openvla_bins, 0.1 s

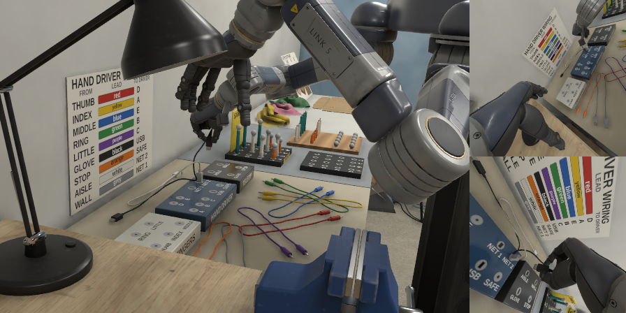R -69 -49 1343, 10 65 75, -96 -15 26, 4, tips 16 34 124, 16 59 125, 7 45 63, -10 42 56, -22 42 51. L -24 -75 830, -11 96 26, 69 26 -67, 96, tips 15 12 123, 21 -106 124, 4 -106 125, -13 -107 122, -28 -104 102. Base. Camera 500, 6 -96 -28

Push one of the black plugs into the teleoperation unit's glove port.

141 131 145 145 131 123 0 128 128 128 128 128 128 128 128 128 128 128 128 128 128 128 128 128 128 128 128 128 255 128 128 128 128 128 128 128 128 128 128 128 128 128 128 128 128 128 128
